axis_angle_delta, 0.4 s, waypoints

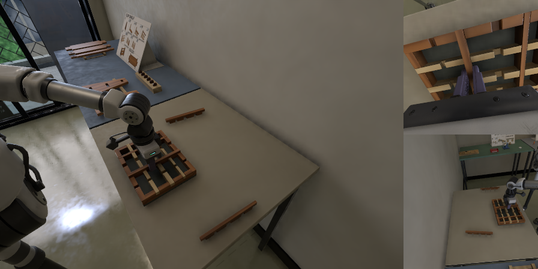R 512 149 36, -1 0 -100, 5 100 0, 10. Base. Camera 391 -282 542, 46 59 -67, 78 -62 -1

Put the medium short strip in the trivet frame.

position: 0.0 0.1 -0.4; gripper: 0.0
